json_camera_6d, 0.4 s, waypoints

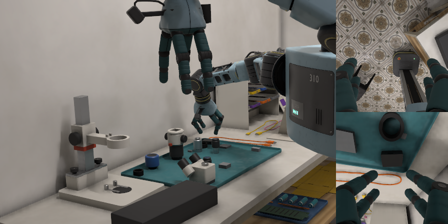R 161 63 2132, 21 81 55, -91 -4 41, 46, tips 19 -31 131, 19 31 131, -19 31 131, -19 -31 131. L 28 -55 922, 5 98 20, -28 -18 94, 112, tips 19 66 131, 19 -66 131, -19 -66 131, -19 66 131. Base. Camera 567, -5 -98 -20
{"right": {"position": [0.161, 0.063, 2.132], "rotation": [-0.356, 0.586, -0.728, -0.910, -0.041, 0.412], "gripper": 0.046, "thumb": [0.019, -0.031, 0.131], "index": [0.019, 0.031, 0.131], "middle": [-0.019, 0.031, 0.131], "ring": [-0.019, -0.031, 0.131]}, "left": {"position": [0.028, -0.055, 0.922], "rotation": [-0.958, 0.106, -0.266, -0.282, -0.182, 0.942], "gripper": 0.112, "thumb": [0.019, 0.066, 0.131], "index": [0.019, -0.066, 0.131], "middle": [-0.019, -0.066, 0.131], "ring": [-0.019, 0.066, 0.131]}, "base": [0.000, 0.000, 0.000]}

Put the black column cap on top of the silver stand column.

{"right": {"position": [0.162, 0.096, 2.136], "rotation": [-0.339, 0.589, -0.733, -0.918, -0.039, 0.394], "gripper": 0.046, "thumb": [0.019, -0.032, 0.132], "index": [0.019, 0.031, 0.132], "middle": [-0.019, 0.031, 0.132], "ring": [-0.019, -0.032, 0.132]}, "left": {"position": [0.028, -0.055, 0.922], "rotation": [-0.958, 0.106, -0.266, -0.282, -0.182, 0.942], "gripper": 0.112, "thumb": [0.019, 0.066, 0.131], "index": [0.019, -0.066, 0.131], "middle": [-0.019, -0.066, 0.131], "ring": [-0.019, 0.066, 0.131]}, "base": [0.000, 0.000, 0.000]}
